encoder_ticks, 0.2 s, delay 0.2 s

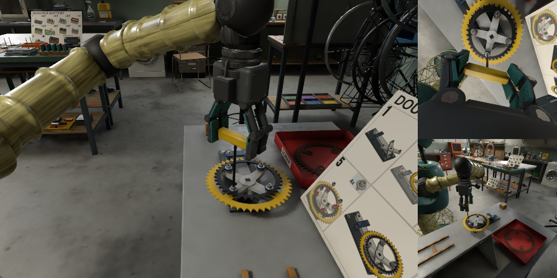R joints 100 -21 -111 120 69 -106 88, 481 -520 1061, 0 0 -100, -21 -98 0, 79. Torso joints 507. Base. Camera 75 -714 1312, 74 47 -48, 53 -85 0
3182,1808,789,3418,2835,847,3049,79,507,0,0,2048

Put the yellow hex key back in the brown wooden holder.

3198,1805,795,3413,2824,854,2997,69,507,0,0,2048
